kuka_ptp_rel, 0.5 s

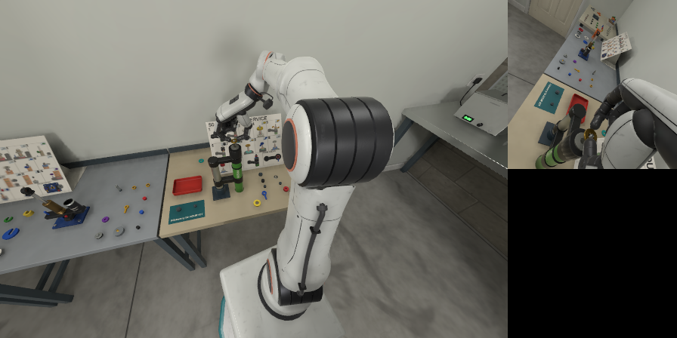R joints 17 5 96 10 93 -122, 550 -12 1089, 1 0 -100, 36 93 0, 9, tips 24 44 155, 25 85 157, 9 63 91, -14 60 81, -31 59 74. Torso joints 455. Base. Head -23 48. Camera 14 125 1521, 62 -26 -74, -39 -92 0

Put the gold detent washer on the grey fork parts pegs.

PTP_REL {A1 -0.07, A2 -0.17, A3 -0.96, A4 -0.60, A5 1.11, A6 0.30}
GRIP(0.0)
SET_middle({middle_x 0.0, middle_y -0.2, middle_z 1.0})
SET_ring({ring_x 0.1, ring_y -1.2, ring_z 1.3})
SET_little({little_x 0.2, little_y -0.5, little_z 1.1})
